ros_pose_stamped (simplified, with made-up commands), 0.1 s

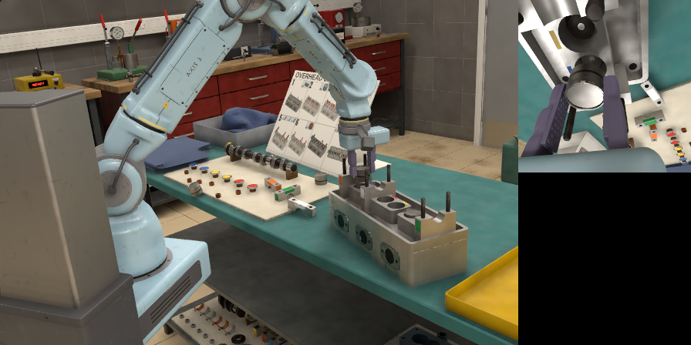R 430 -360 142, 0 0 -100, -68 74 0, 34. Base. Camera -688 -627 535, 87 39 -32, 38 -92 -9
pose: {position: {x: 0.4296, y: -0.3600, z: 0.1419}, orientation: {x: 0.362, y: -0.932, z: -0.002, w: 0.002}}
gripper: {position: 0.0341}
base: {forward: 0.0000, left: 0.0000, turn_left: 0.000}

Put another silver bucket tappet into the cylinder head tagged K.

pose: {position: {x: 0.4292, y: -0.3586, z: 0.1369}, orientation: {x: 0.362, y: -0.932, z: -0.002, w: 0.002}}
gripper: {position: 0.0000}
base: {forward: -0.0001, left: -0.0001, turn_left: 0.000}
